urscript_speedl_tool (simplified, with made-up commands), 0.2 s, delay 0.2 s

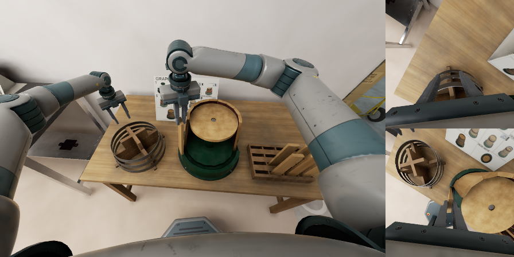R -50 450 394, -6 100 -2, 94 6 33, 14. L -418 644 578, 3 100 -4, 79 0 61, 60. Base. Head -5 52. Camera 788, 0 79 62, 100 0 0

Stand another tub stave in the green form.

right: speedl(in_tool([0.000, -0.002, 0.000, 0.00, 0.00, 0.00]), a=5)
right: rq_move(254)
left: speedl(in_tool([0.000, 0.000, 0.000, 0.00, 0.00, 0.00]), a=5)
left: rq_move(135)
set_base([0.000, 0.000, 0.00])
set_head([0.00, 0.00])
